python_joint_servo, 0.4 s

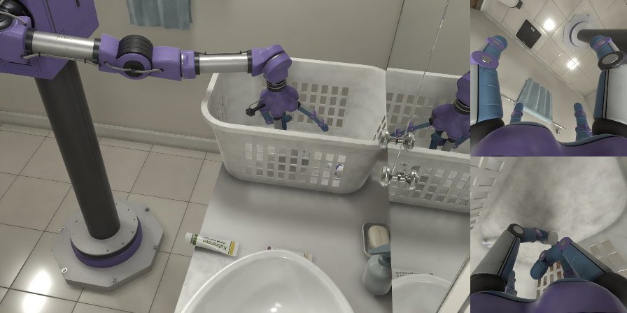R joints 69 -17 20 22 -98 -48, 805 -29 921, 15 1 -99, -7 100 0, 21, tips 0 -16 174, -26 0 113, -2 25 182, -140 0 161. L joints 24 138 127 -70 103 -98, 329 363 1307, 0 0 -100, 0 -100 0, 195, tips 0 110 179, 110 0 179, 0 -110 179, -110 0 179. Camera 931 -1228 1968, -17 70 -70, 97 23 0
right.servo_j([1.202, -0.304, 0.351, 0.377, -1.706, -0.833])
right.gripper.move(0.021)
right.move_thumb(0.000, -0.016, 0.174)
right.move_index(-0.026, 0.000, 0.113)
right.move_middle(-0.002, 0.025, 0.182)
right.move_ring(-0.140, 0.000, 0.161)
left.servo_j([0.421, 2.407, 2.224, -1.219, 1.790, -1.707])
left.gripper.move(0.195)
left.move_thumb(0.000, 0.110, 0.179)
left.move_index(0.110, 0.000, 0.179)
left.move_middle(0.000, -0.110, 0.179)
left.move_ring(-0.110, 0.000, 0.179)

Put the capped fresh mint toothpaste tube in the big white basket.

right.servo_j([1.152, -0.300, 0.320, 0.366, -1.681, -0.839])
right.gripper.move(0.006)
right.move_thumb(0.000, -0.008, 0.169)
right.move_middle(-0.001, 0.009, 0.174)
right.move_ring(-0.140, 0.000, 0.160)
